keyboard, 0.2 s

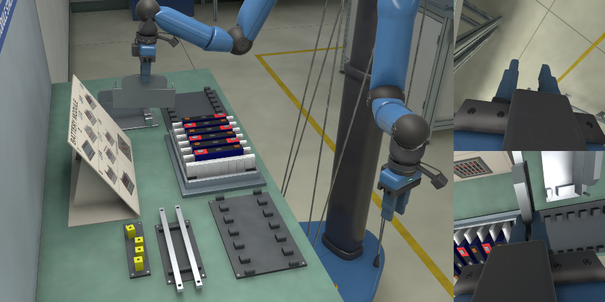R -269 693 1565, -12 99 -3, -25 0 97, 12. L 400 777 972, 0 100 0, 82 0 58, 33. Base. Camera 895, 0 53 85, 100 0 0

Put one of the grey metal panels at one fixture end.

R> d38 r12 s22 k2 j3 x12
